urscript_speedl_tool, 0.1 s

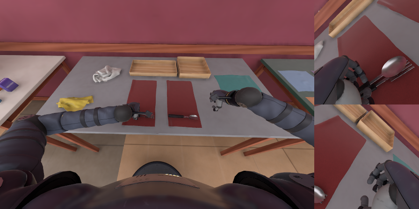R 309 482 342, 0 100 0, 3 0 100, 15, tips 17 26 107, 17 68 108, 6 44 74, -10 40 66, -22 39 60. L -120 567 326, 0 100 0, -5 0 -100, 3, tips 17 -33 107, 19 -58 108, 6 -44 64, -10 -42 58, -22 -41 52. Base. Head 0 54. Camera 585, 0 81 58, 100 0 0

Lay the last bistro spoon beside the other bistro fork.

speedl(in_tool([0.000, 0.000, 0.000, 0.00, 0.00, 0.00]), a=5) # right
rq_move(215) # right
set_thumb([0.000, 0.000, 0.000]) # right
set_index([0.000, 0.000, 0.000]) # right
set_middle([0.000, 0.000, 0.000]) # right
set_ring([0.000, 0.000, 0.000]) # right
set_little([0.000, 0.000, 0.000]) # right
speedl(in_tool([0.001, 0.009, 0.031, 0.01, 0.00, 0.09]), a=5) # left
rq_move(254) # left
set_thumb([0.000, 0.000, 0.000]) # left
set_index([0.000, 0.000, 0.000]) # left
set_middle([0.000, 0.000, 0.000]) # left
set_ring([0.000, 0.000, 0.000]) # left
set_little([0.000, 0.000, 0.000]) # left
set_base([0.000, 0.000, 0.00])
set_head([0.00, 0.00])
